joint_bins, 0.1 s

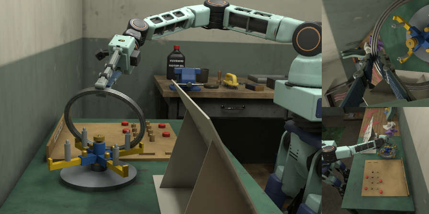R joints 48 77 76 89 -21 32 17, 676 167 1090, 34 81 -49, -9 -49 -87, 14. Torso joints 452. Base. Camera 640 1147 1249, -12 -97 -21, -99 11 4

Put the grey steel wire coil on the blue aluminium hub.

125 126 126 127 128 128 130 0 128 128 128 128
